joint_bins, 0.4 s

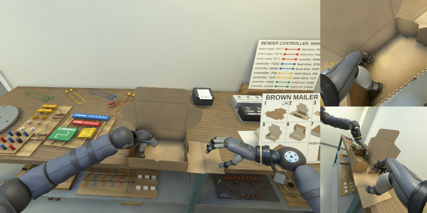R joints 0 46 0 109 103 -57 -45, 460 -220 956, 14 55 -82, 56 64 53, 55, tips 15 12 125, 21 82 126, 4 82 125, -12 82 122, -27 84 109. L joints 48 32 -63 105 33 -70 50, 541 55 898, -2 -11 -99, -96 28 -1, 77, tips 15 -1 124, 21 -92 125, 4 -93 125, -12 -93 122, -27 -94 107. Torso joints 731. Base. Camera 133 -1 1457, 80 -1 -61, -1 -100 0

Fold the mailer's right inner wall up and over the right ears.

128 122 141 83 165 91 75 148 128 128 128 128 128 128 128 128 128 128 128 128 128 128 128 128 128 128 129 128 128 128 206 128 128 128 128 128 128 128 128 128 128 128 128 128 128 128 128 128 128 128
